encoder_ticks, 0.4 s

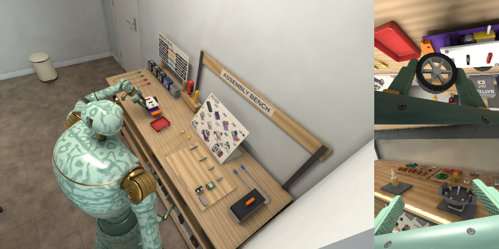R joints -19 39 -58 83 36 79 113, 207 -217 734, 96 26 -7, 27 -94 19, 110. L joints 45 57 -30 93 -129 84 132, 562 360 988, 45 -33 -83, 66 75 6, 59. Torso joints 353. Base. Camera -137 -572 2033, 55 40 -74, 66 -74 9
1827,2493,1383,2994,2452,2941,3336,110,2556,2700,1704,3107,581,2998,3552,59,353,0,0,2048

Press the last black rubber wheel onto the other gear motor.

1827,2493,1383,2994,2452,2941,3336,110,2516,2694,1780,2991,650,2963,3606,47,353,0,0,2048
